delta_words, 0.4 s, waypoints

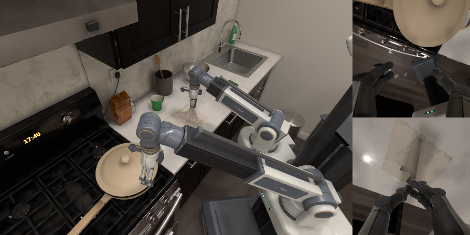R 122 804 942, 1 100 4, 19 -4 98, 0, tips 0 -6 146, 12 4 147, -12 4 147. L -70 655 383, 0 100 -1, 36 1 93, 81, tips 0 53 146, 12 -45 147, -12 -45 147. Camera 952, 2 69 72, 100 -2 0

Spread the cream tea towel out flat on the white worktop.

R right 30 up 14 away 29 cw 17t500507497i500494497m500494497 L right 19 down 5 away 66 cw 16 close 30t500486500i500518500m500518500
